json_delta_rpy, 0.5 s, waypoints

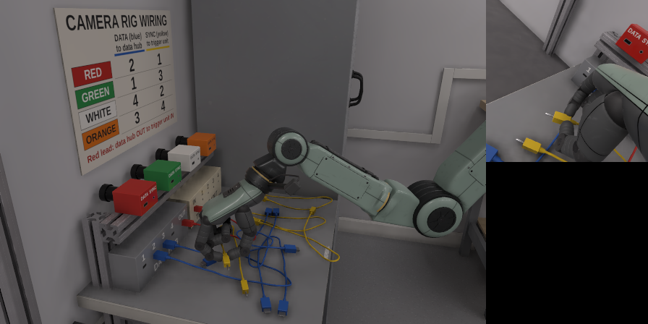R 593 451 53, -7 15 -99, 75 66 5, 0, tips 22 42 129, 25 67 131, 8 53 77, -13 51 68. Camera 197 963 512, 53 -77 -36, -83 -56 0

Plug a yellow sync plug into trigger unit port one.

{"arm": {"position": {"x": 19.5, "y": -33.4, "z": 24.3}, "rotation": {"roll": 0.0, "pitch": 0.4, "yaw": -20.4}, "thumb": {"thumb_x": 1.2, "thumb_y": 10.5, "thumb_z": -4.4}, "index": {"index_x": 1.8, "index_y": -10.1, "index_z": -6.2}, "middle": {"middle_x": 0.0, "middle_y": -0.1, "middle_z": 0.1}, "ring": {"ring_x": -0.8, "ring_y": 1.5, "ring_z": -0.5}}}
